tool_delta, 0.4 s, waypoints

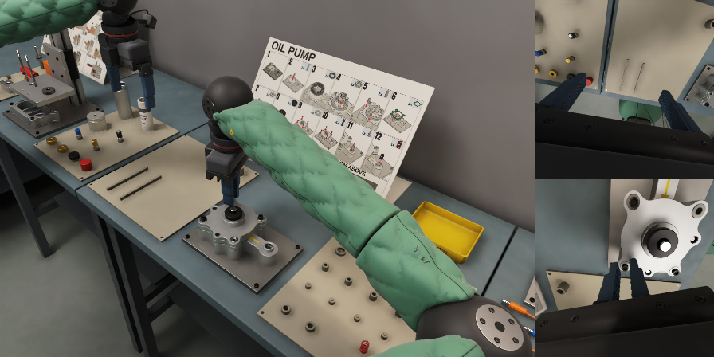R -59 536 639, 0 100 0, -34 0 -94, 15. L -282 405 818, -1 100 0, 77 0 -64, 110. Base. Camera 1388, 2 61 79, 100 -3 0

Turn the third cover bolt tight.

R500500500500500448500 L500500500 B500500500
